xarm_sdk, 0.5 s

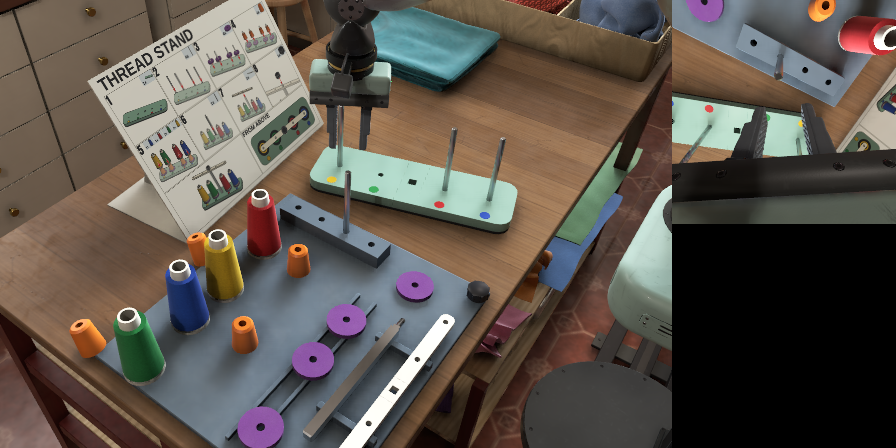R 547 314 196, 1 0 -100, 84 54 0, 34. Base. Camera 97 969 762, 43 -60 -68, -81 -59 1
arm.set_servo_cartesian([546.7, 313.7, 195.9, 179.8, 0.2, 122.5])
arm.set_gripper_position(263)
base.move(0.0, 0.0, 0.0)

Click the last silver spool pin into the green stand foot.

arm.set_servo_cartesian([527.4, 338.0, 190.3, 180.1, 0.3, 120.0])
